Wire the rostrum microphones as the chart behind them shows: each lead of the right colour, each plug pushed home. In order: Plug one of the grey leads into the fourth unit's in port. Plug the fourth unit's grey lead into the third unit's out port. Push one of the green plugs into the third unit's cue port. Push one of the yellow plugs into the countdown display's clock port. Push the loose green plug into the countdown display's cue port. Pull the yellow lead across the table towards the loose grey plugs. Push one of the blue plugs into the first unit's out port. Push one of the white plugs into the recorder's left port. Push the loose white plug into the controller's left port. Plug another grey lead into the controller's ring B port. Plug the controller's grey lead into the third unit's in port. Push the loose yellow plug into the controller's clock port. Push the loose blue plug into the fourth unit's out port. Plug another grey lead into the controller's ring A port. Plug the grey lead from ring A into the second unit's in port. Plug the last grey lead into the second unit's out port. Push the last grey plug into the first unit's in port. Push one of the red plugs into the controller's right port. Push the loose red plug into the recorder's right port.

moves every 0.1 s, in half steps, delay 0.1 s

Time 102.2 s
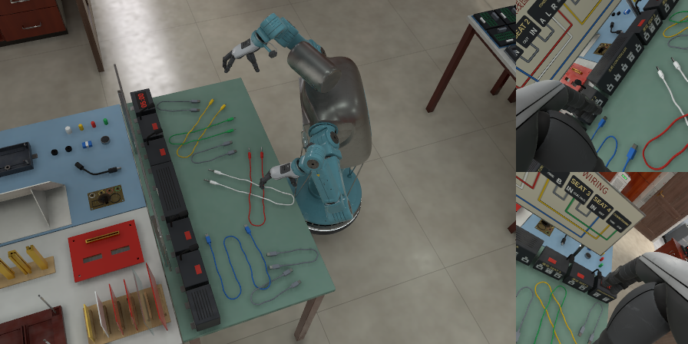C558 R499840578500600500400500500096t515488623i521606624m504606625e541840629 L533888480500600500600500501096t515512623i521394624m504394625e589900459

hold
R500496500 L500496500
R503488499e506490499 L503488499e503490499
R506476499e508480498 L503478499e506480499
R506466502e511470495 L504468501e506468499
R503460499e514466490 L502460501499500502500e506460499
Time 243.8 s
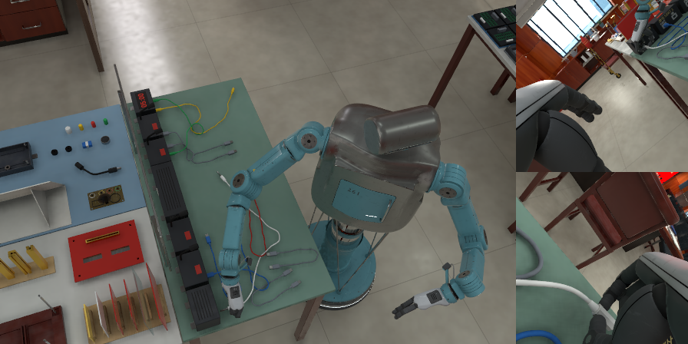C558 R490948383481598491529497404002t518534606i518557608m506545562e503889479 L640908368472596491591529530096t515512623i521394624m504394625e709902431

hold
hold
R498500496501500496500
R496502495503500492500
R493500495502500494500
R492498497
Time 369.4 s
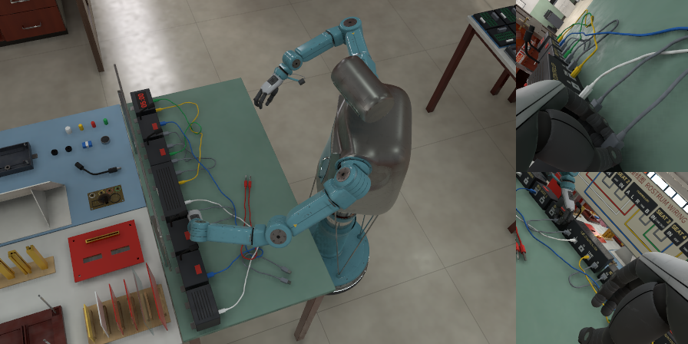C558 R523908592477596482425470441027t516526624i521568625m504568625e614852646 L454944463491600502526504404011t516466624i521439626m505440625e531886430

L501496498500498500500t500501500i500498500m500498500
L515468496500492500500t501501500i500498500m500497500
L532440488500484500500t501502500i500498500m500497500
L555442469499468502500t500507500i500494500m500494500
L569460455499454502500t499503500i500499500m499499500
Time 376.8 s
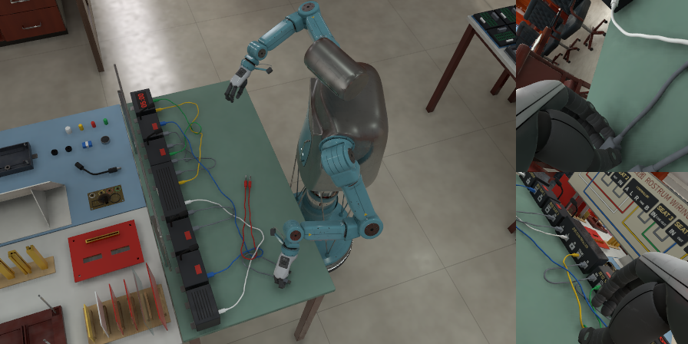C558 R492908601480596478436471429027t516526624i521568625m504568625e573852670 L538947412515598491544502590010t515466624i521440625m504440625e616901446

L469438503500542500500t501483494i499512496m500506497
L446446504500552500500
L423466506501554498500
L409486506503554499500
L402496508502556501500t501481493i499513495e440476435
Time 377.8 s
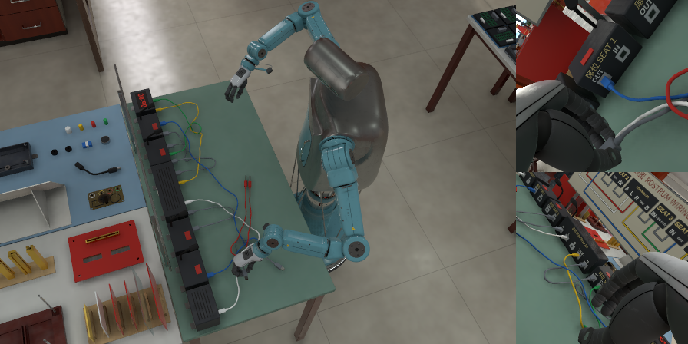C558 R492908601480596478436471429027t516526624i521568625m504568625e573852670 L498936416503598482599500515010t515466624i520441625m505440625e592886415

L433502532502556501500
L441500537502554501500
L451500544500554500500
L459500550500556500500
L469500556502556501500
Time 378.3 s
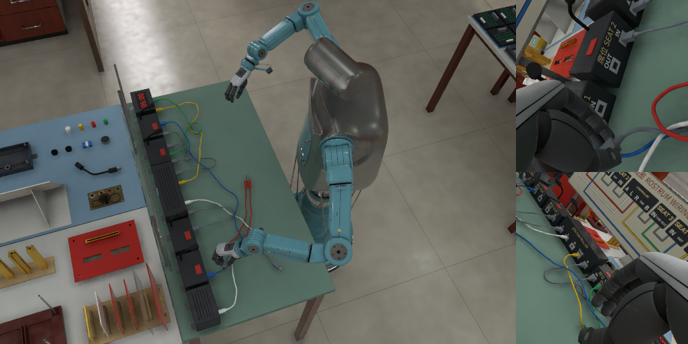C558 R492908601480596478436471429027t516526624i521568625m504568625e573852670 L482937426494598483593499464010t515466624i520441625m505440625e576877409

L476500561503554499500
L481502567501554498500
L484502569500556500500
L484504566500556500500
L478508560500556500500
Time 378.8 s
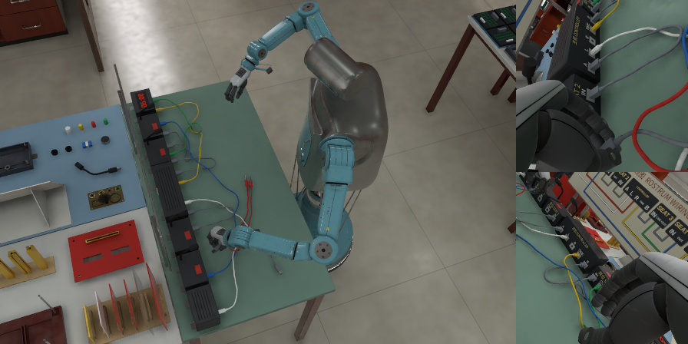C558 R492908601480596478436471429027t516526624i521568625m504568625e573852670 L477937444487598488564499423010t515466624i520441625m505440625e564880412

L465518548500554500500
L454526536500552500500
L454526517500540500500
L462522503500526500500
L479512498500512500500
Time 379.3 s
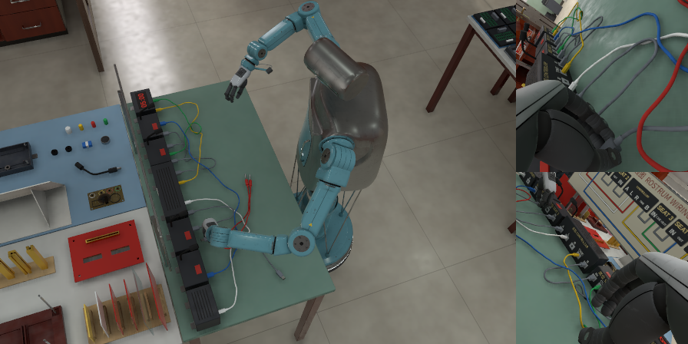C558 R492908601480596478436471429027t516526624i521568625m504568625e573852670 L466943451484599494529499404010t515466624i520441625m505440625e547886423

L494504498
L500500500499500502500
Lt502481493i501512496m500506498
Lt502482494m500505498
L498500499i500511496
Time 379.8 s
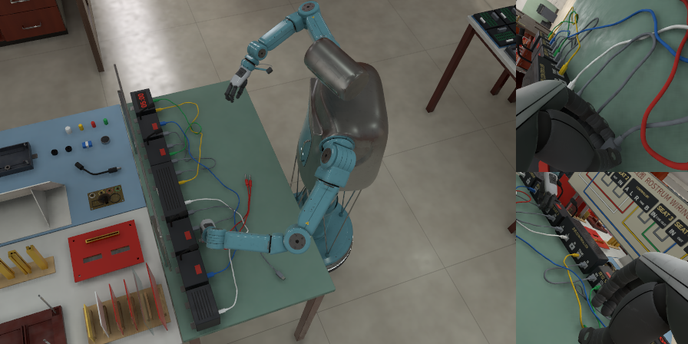C558 R492908601480596478436471429027t516526624i521568625m504568625e573852670 L465943451483598494527499404011t515466624i521441626m505440625e546886424

L497502498501496498500
L495504497502494497500
L493504495
L492502497
L494500498501500496500
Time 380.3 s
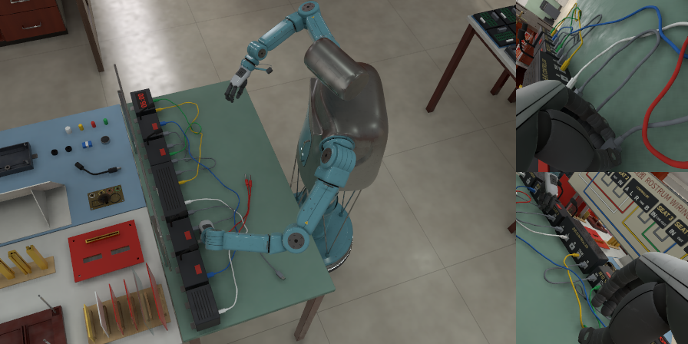C558 R492908601480596478436471429027t516526624i521568625m504568625e573852670 L464944451485599495529500404011t515466624i521441625m504440625e545887425

L494498498503500492500
L491496499502500497500
L491500499499500502500
L492502497497500508500
L492500497497500508500t502479492i500513495m500507497
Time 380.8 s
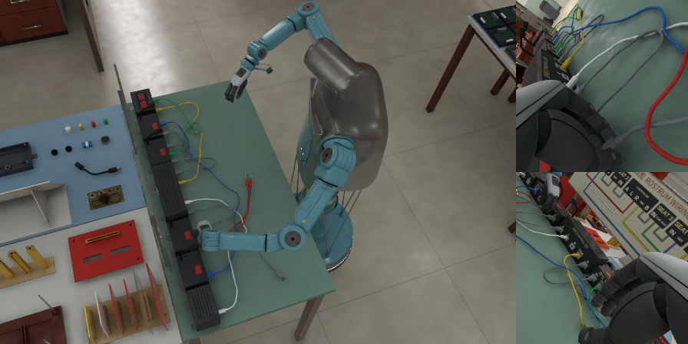C558 R493908601480596478436470429027t516526624i521568625m504568625e573852670 L463944450486599495529500404011t516466624i521441625m505440625e543886426

L491500496498498506500t502477491i500514495m500508497
Lt502474489i499516493m500509496
Li498515494
hold
Lt502475490
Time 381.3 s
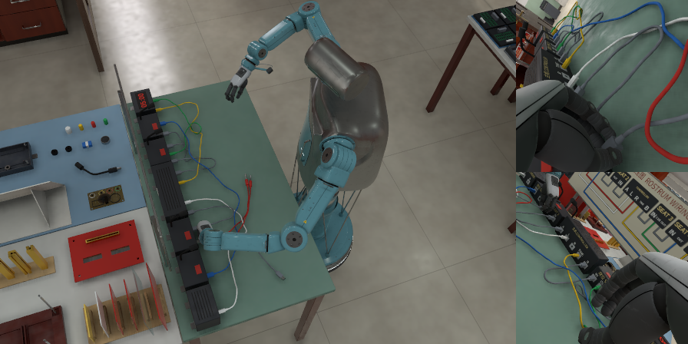C558 R493908601480596478436470429027t516526624i521568625m504568625e573852670 L463944450484599495529500404010t516466624i521441625m504440625e543886426

L498500499
L502500501
L508500503500500500500
L509498504
L508500503t501482494i499512496m500506498
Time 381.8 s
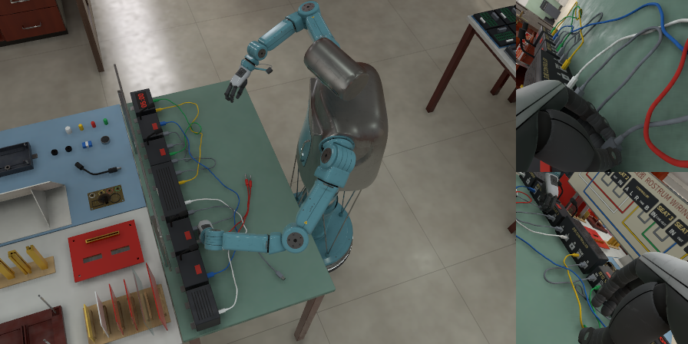C558 R492908601480596478436471429027t516526624i521568625m504568625e573852670 L464944451484599495529500404010t516466624i521441625m504440625e545887425

Li500511496
hold
hold
L500498500501498498500
L497498498501494498500
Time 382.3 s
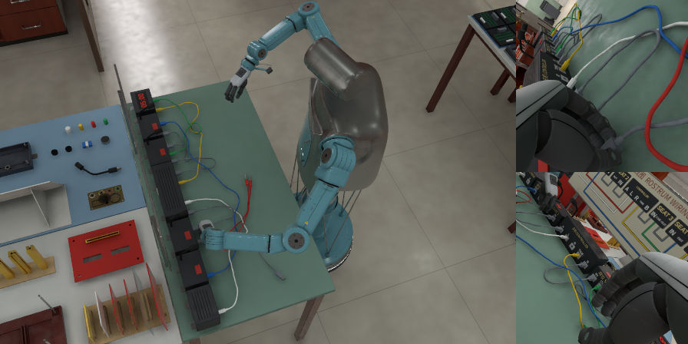C558 R492908601480596478436471429027t516526624i521568625m504568625e573852670 L464944451485599495530500405011t515466624i522441625m504439626e545887425

hold
L497500498501498498500
L496500499
L494498498501500496500
L494498498
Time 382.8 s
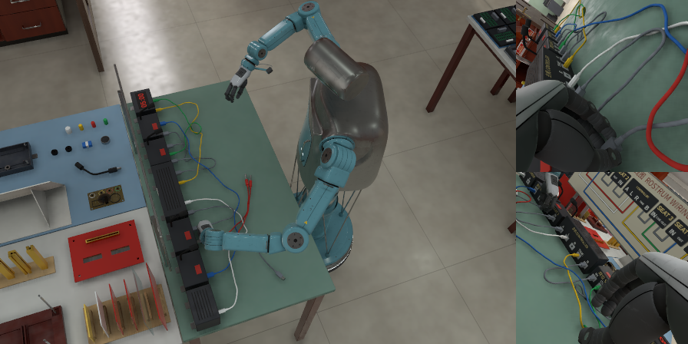C558 R492908601480596478436471429027t516526624i521568625m504568625e573852670 L463944450487599495532500405011t515466624i522441625m504439626e544886425

L491500499
L493502500499500504500
L491500499498500506500t503479492i498512495m500508496
L491500496t503476491i498514495
Lt503474489i498515494m500509496
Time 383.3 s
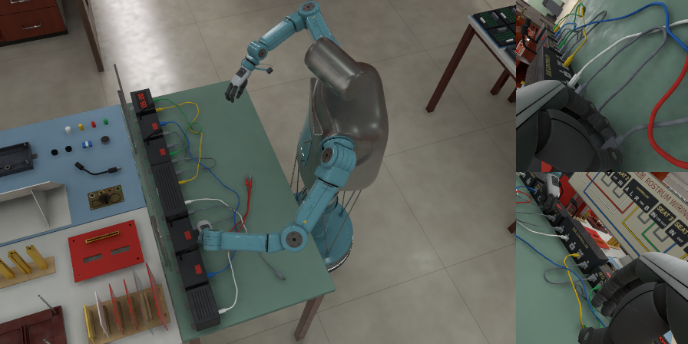C558 R493908601480596478436470429027t516526624i521568625m504568625e573852670 L463944450486599495531500405011t517466624i522441625m504440625e543886426

Lt502474489
hold
Li499516494
L497498498
L503498499
L509500501
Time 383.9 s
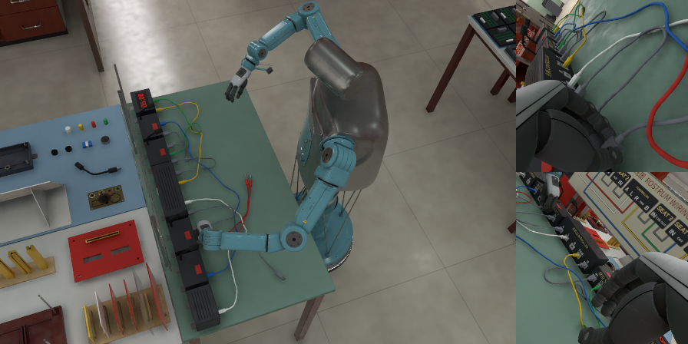C558 R492908601480596478436470429027t516526624i521568625m504568625e573852670 L463944451485599495531500405010t517465624i522441626m503440625e544887425

L511500502t501478491i498514494m501508496
L508500503t501483494i498511496m501506497
hold
hold
hold
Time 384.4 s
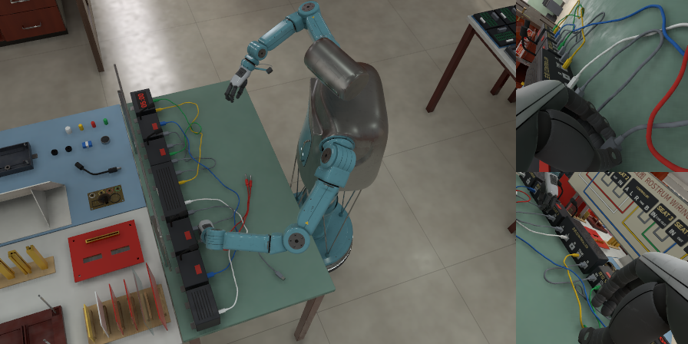C558 R492908601480596478436471429027t516526624i521568625m504568625e573852670 L464944451485599495532500405011t515466624i521441625m504440625e546887425

L498500499
L497500498500498500500
L495498497502498497500
L492498497502500494500
L492498497
L491500499499500502500
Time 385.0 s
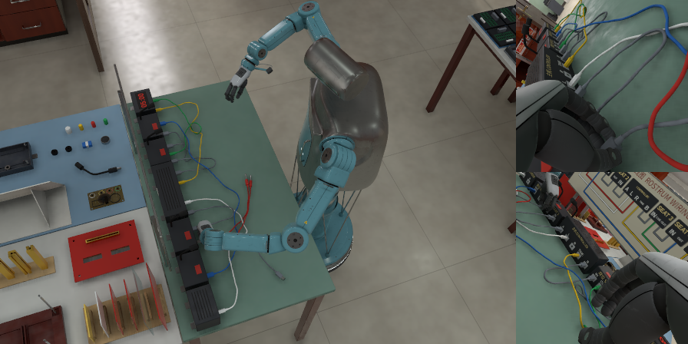C558 R492908601480596478436471429027t516526624i521568625m504568625e573852670 L463943450488599496532500405011t515466624i521441625m504440625e543886426

L494502498498500506500
L494502498498500506500
L494500498
Lt501480492i499513495m500507497
L497500498499498502500t501477491i499514495m500508497
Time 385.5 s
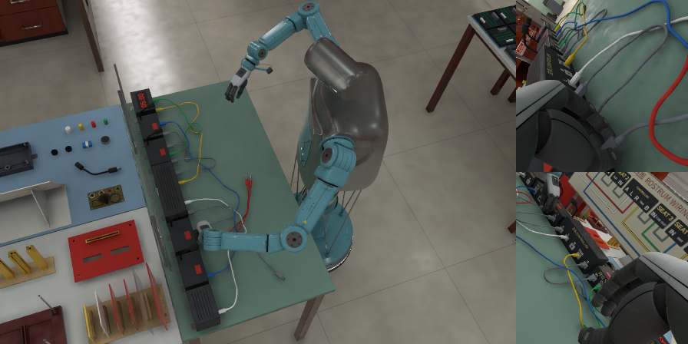C558 R492908601480596478436471429027t516526624i521568625m504568625e573852670 L462944450485599495532500405011t516466624i521441625m504440625e543886426

Lt502475490i499516494m500509497
hold
Lm501509496
L495500497499500504500t502474489i499517493
L491498496497500508500
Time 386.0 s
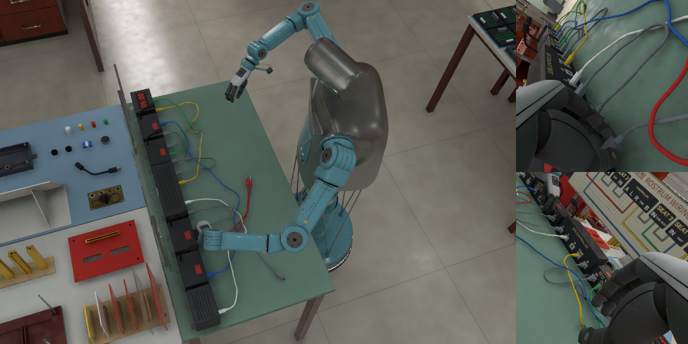C558 R492908601480596478436471429027t516526624i521568625m504568625e573852670 L462944450484599494533500405010t516466624i521441625m504440625e544887426

L486498493496500509500
L484498492497500508500
L481498489t501474489
L476498489
L481498489
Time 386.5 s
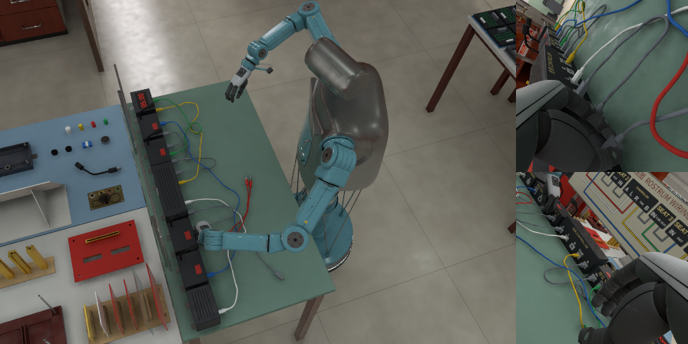C558 R493908602480596478436470429027t516526624i521568625m504568625e573852670 L460944449480598493532500405010t517465624i522441625m505440625e543887426

hold
hold
hold
L493498495499498502500t500487496i499509497m500505499
L500500500500500500500t499500500i500501500m500501500
L499500502t500501500i500499500m500499500
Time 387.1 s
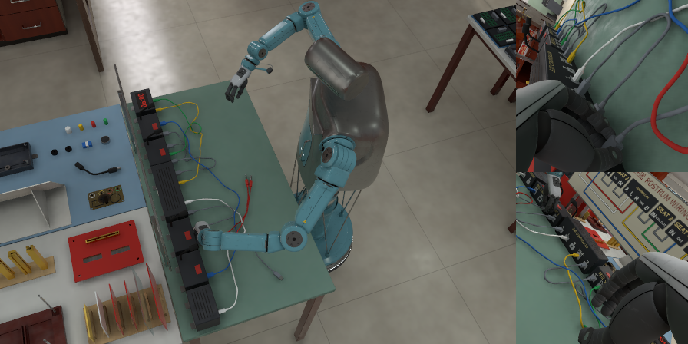C558 R492908601480596478436470429027t516526624i521568625m504568625e573852670 L460943449480598493531499405012t517466624i522440626m505439626e543887426

L500496500500498500500t500501500i500498500m500498500
L513470499500486500500t500501500i500498500m500497500
L528442498501470498500t500502500i500497500m500497500
L539444493501456498500t499506500i500493500m500494500
L540464491504446498500t499502500i499498500m500499500
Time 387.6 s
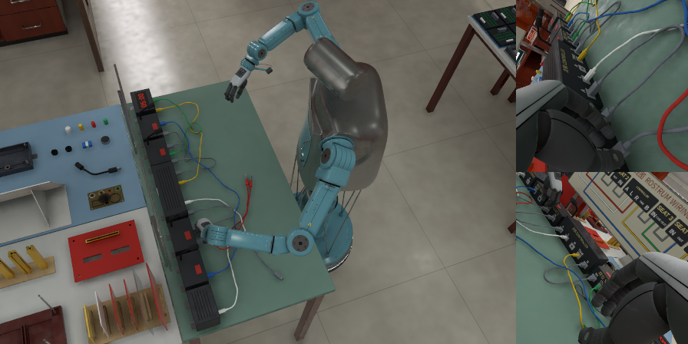C558 R492908601480596478436470429027t516526624i521568625m504568625e573852670 L465934448483598489549499413020t517470625i522436626m505435626e552884419

L536480490504442498500t499504500i499497500m499498500
L532488488504442498500t499502500
L531494487504442498500t499502500
L529498486504440498500m500499500
L529502486504440498500
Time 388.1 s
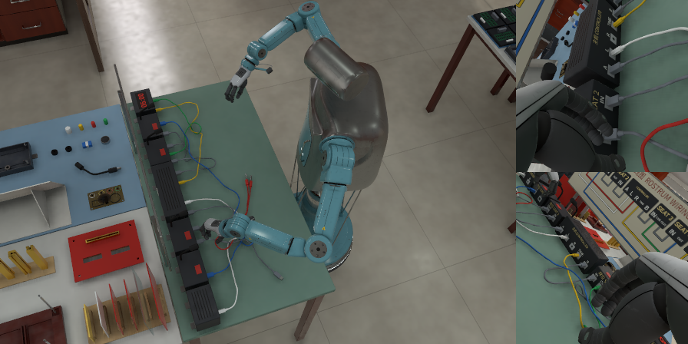C558 R492908601480596478436470429027t516526624i521568625m504568625e573852670 L474931445491598485587500451025t516473625i521433626m504433626e565881412

L529502486504440501500e534526511
L530502484504440501500e531534519
L528504483503440499500
L528506483503440499500
L529506486503440499500
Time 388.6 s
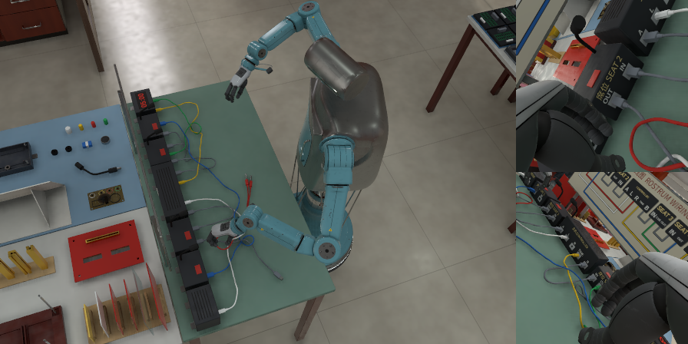C558 R492908601480596478436471429027t516526624i521568625m504568625e573852670 L482932441499599486600501504026t516473625i521433626m504433626e572889417

L529506486503442499500
L530508484502442501500
L530510484502440501500
L528510488502444501500
L517506492502466501500
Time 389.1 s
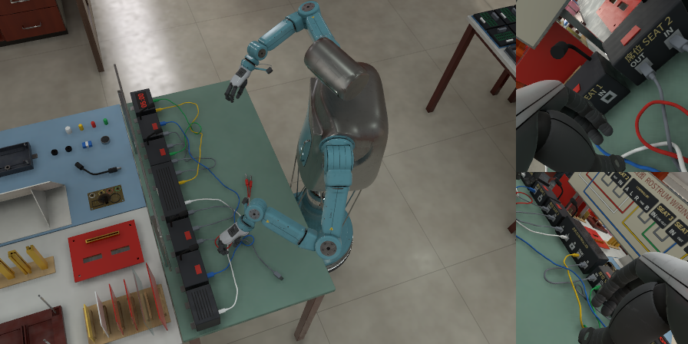C558 R492908601480596478436471429027t516526624i521568625m504568625e573852670 L490934437504599490584502555026t516473625i521433626m504433626e575899426

hold
hold
hold
B496501505
B485503519
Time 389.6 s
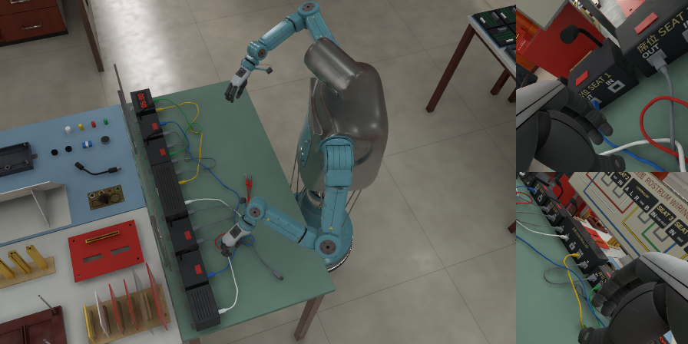C558 R492908601480596478436471429027t516526624i521568625m504568625e573852670 L492934436505599490581502559026t516473625i521433626m504433626e576900427

B471505537
B461507549
B460507551
B467506542
B480504526
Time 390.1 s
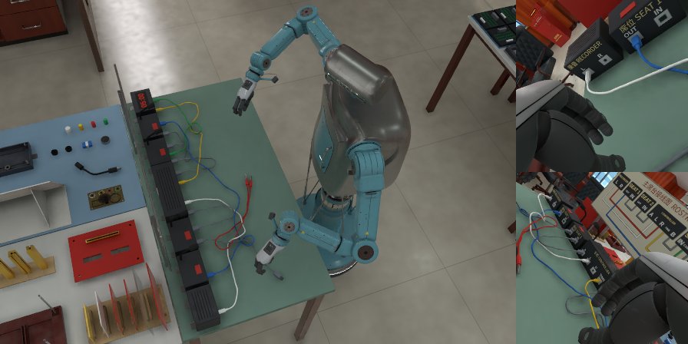C558 R502907579484596475449471419027t516526624i521568625m504568625e569852661 L529934417506599491570502571026t516473625i521433626m504433626e613900422

hold
hold
hold
hold
hold
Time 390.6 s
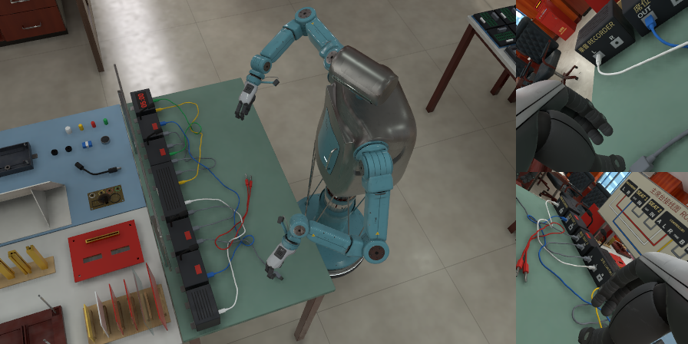C558 R502908578485596475450471419027t516526624i521568625m504568625e569852660 L531934416506599491569502572026t516473625i521433626m504433626e616900422

hold
hold
L504524505
L509550508
L508560510
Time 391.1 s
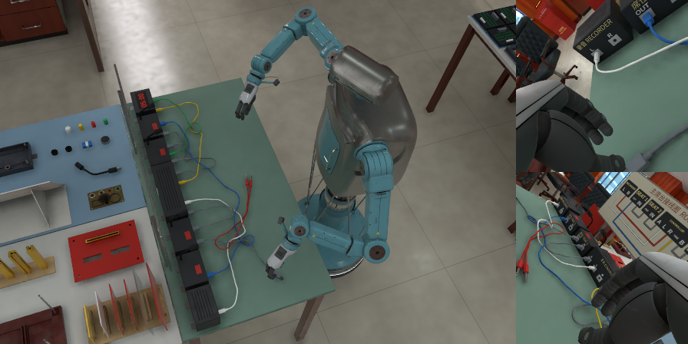C558 R503908578485596475450471419027t516526624i521568625m504568625e569852660 L532939416506599491569502573026t516473625i521433626m504433626e618901423

L504556508
L502546504
L502532501
L500516500
L500506500
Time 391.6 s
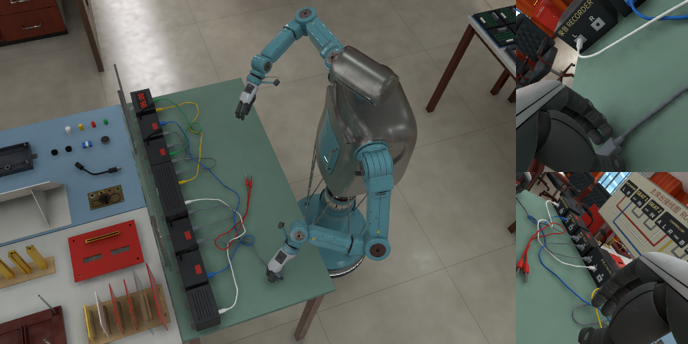C558 R503908578485596475450471419027t516526624i521568625m504568625e569852660 L533949417506599491569502573026t515474625i521433626m504433626e619903426

Lt500497500i500504500m500504500
Lt500494500i500506500m500506500
Li500507500
Lt500494500i500507500m500506500
Lt500494500i500507500m500506500
Lt500494499i500508499m500506499
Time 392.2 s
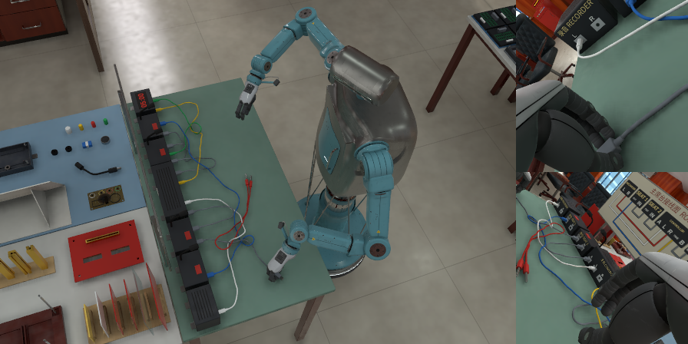C558 R503908578485596475450471419027t516526624i521568625m504568625e569852660 L533949417506599491569502573014t515469625i521439626m504440626e619903426

L503506499501500498500t500497499i500504499m500502499
Lt501490497i500507497m500503498
Lt501483494i499511495m500505497
L503502502501502498500t502477492i499516494m501507497
L498478506501512498500t503474490i499518493m501509496
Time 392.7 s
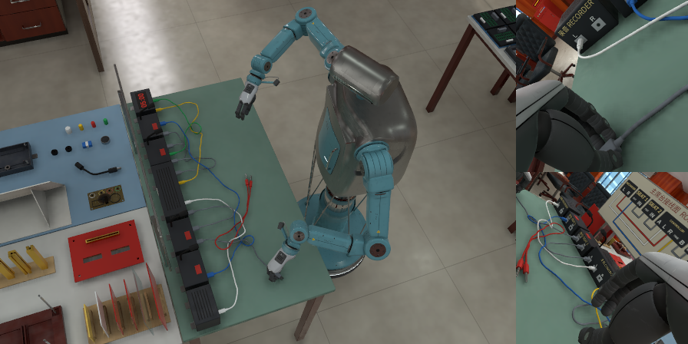C558 R503908578485596475450471419027t516526624i521568625m504568625e569852660 L533949417506599492569502573011t515467624i521442626m504441625e619903426

L490454508500526500500t503474490
L482446512500540500500
L480454518500550500500e499456451
L478466521500552500500
L478476521500554500500
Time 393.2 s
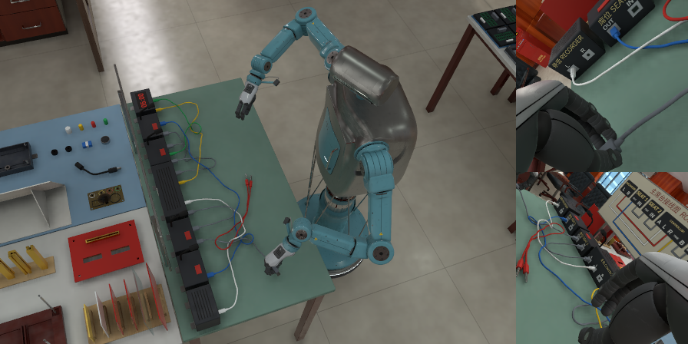C558 R503908578485596475450471419027t516526624i521568625m504568625e569852660 L529939421503599490588502547010t515467624i522442626m505442625e620894416

L476484520500554500500
L476488520502554501500
L476492520502554501500
L476494520502554501500
L476496520503554499500
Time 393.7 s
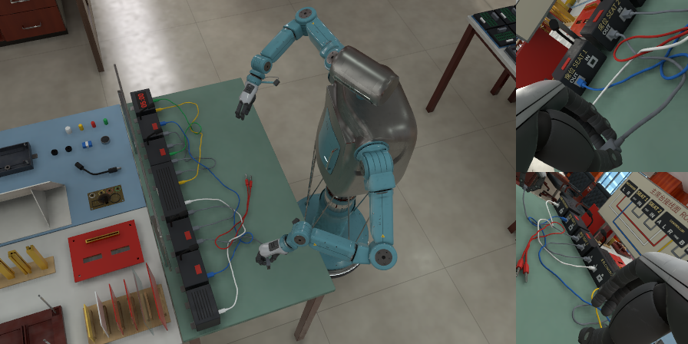C558 R503908578485596475450471419027t516526624i521568625m504568625e569852660 L523935426498599489600502499010t515467624i522442626m505442625e616884407

L476498520501554498500
L476498520500554500500t504473489
L478498521502554501500
L478498521502554501500
L475498522500554500500
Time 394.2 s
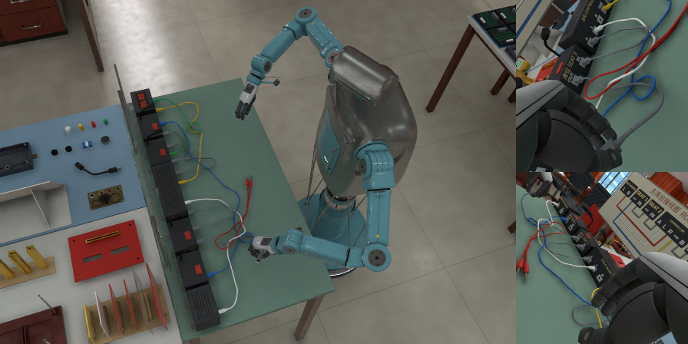C558 R503908578485596475450471419027t516526624i521568625m504568625e569852660 L516935432494599492587502451010t515467624i522442626m505442625e607879404

L475496522500554500500
L476496520500554500500
L476498520503554499500
L478498521503550499500
L485498514500532500500
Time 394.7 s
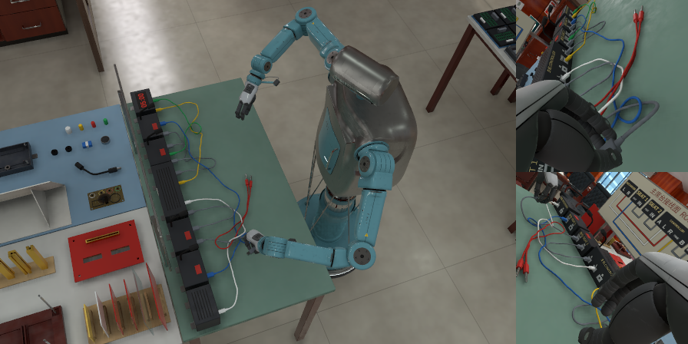C558 R503908578485596475450471419027t516526624i521568625m504568625e569852660 L510934437491600497553502415010t515467624i522442626m505441625e593882409

hold
hold
hold
L500500500 B501501499
B505508491
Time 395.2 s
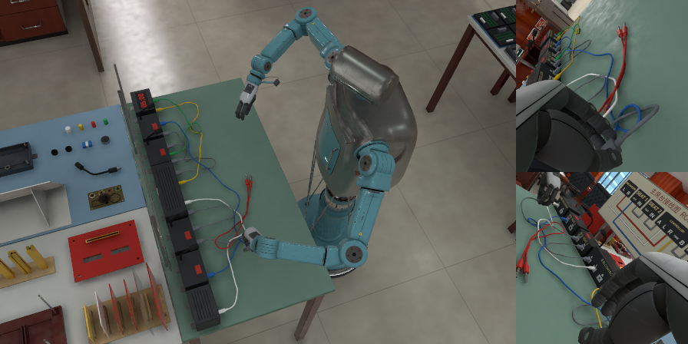C558 R503908578485596475450471419027t516526624i521568625m504568625e569852660 L508934439491600498545502411010t515467624i522442626m505441625e591883409

B512520478
B520533465
B525540457
B526541456
B523535462
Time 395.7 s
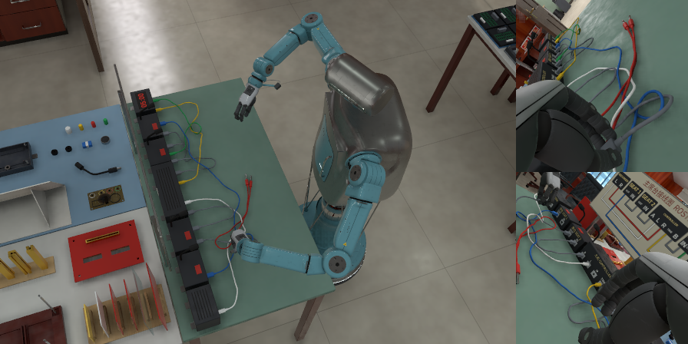C558 R501908574482596477441471425027t516526624i521568625m504568625e578852647 L491934435491600499535502406010t515467624i522442626m505441625e566883395

B515524474
B506511488
hold
hold
hold
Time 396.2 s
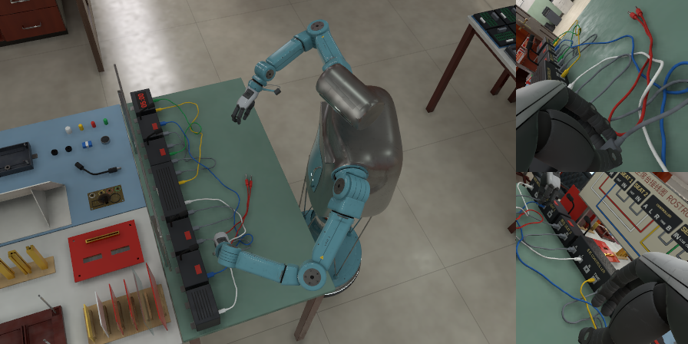C558 R500908572480596478436470429027t516526624i521568625m504568625e580852641 L481934435490600499528502404010t515467624i522442626m505441625e557883391

hold
hold
hold
hold
hold
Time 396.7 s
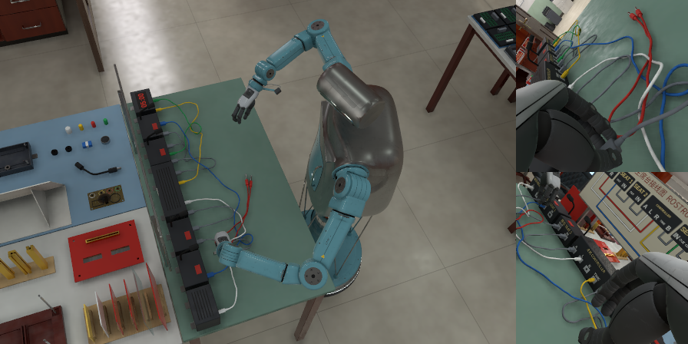C558 R500908572480596478436471429027t516526624i521568625m504568625e580852641 L481934435490600499528502404010t515467624i522442626m505441626e557883391

Lt505474489i498518492
hold
L492508497
L472532488503496499500
L458548483503494499500
L459544486503496499500
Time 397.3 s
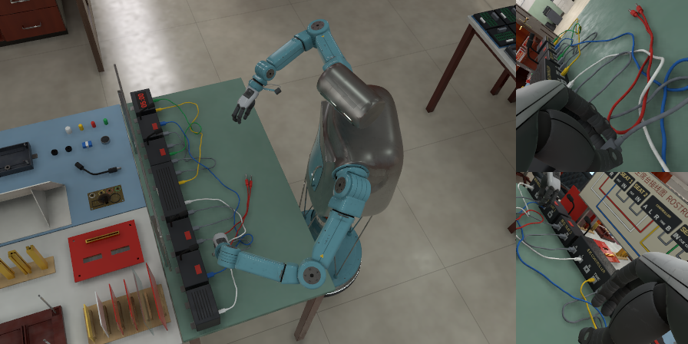C558 R500908572480596478436471429027t516526624i521568625m504568625e580852641 L477938433491600500530503405010t516467624i522442626m505442625e553885395

L468528490
L485514494
hold
hold
hold
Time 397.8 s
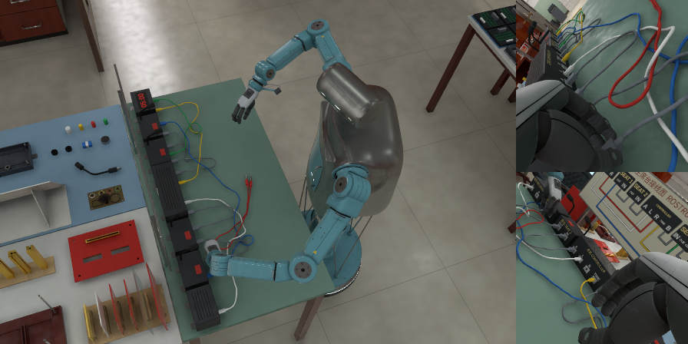C558 R500908572480596478436471429027t516526624i521568625m504568625e580852641 L472944431491600501531504405010t516467624i522442626m505442625e550886398

L496500499498502499500
L489500498497506498500
L488500497
L492500497
L494500498
